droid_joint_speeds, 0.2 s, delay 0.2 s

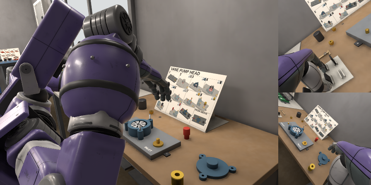R joints 151 85 -61 122 -66 101 -158, 331 -300 324, 0 -1 -100, 91 42 -1, 96, tips 16 -32 111, 21 125 112, 4 125 113, -13 126 109. L joints 76 107 -58 121 73 -41 34, 421 437 50, 0 0 -100, -100 -9 0, 17, tips 15 -25 124, 15 -69 126, 6 -43 74, -10 -40 66. Torso joints 355. Base. Camera 104 -717 517, 44 85 -30, 87 -48 -7

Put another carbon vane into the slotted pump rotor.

[0.00, 0.00, 0.00, 0.00, 0.00, 0.00, 0.00, 0.00, 0.000, 0.000, 0.000, 0.000, 0.000, 0.000, 0.000, 0.000, 0.000, 0.000, 0.000, 0.000, 0.00, 0.00, 0.00, 0.00, 0.00, 0.00, 0.00, 0.93, -0.002, -0.010, 0.000, 0.000, 0.018, -0.002, 0.000, 0.000, 0.000, 0.000, 0.000, 0.000, 0.000, 0.000, 0.000, 0.00]
